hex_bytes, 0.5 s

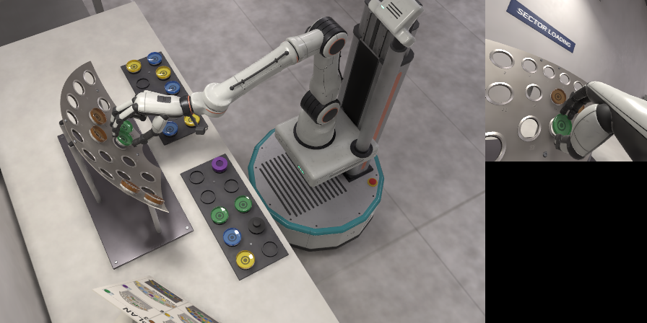R -347 1235 880, -67 68 -29, -73 -66 16, 46, tips 22 32 176, 35 100 178, 9 99 177, -14 60 80, -31 60 72. Base. Camera 2254, 0 84 54, 100 0 0

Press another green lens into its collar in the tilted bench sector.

7FB7F88CC800800800C6B810800801800800800800800800800800800800800800800800800
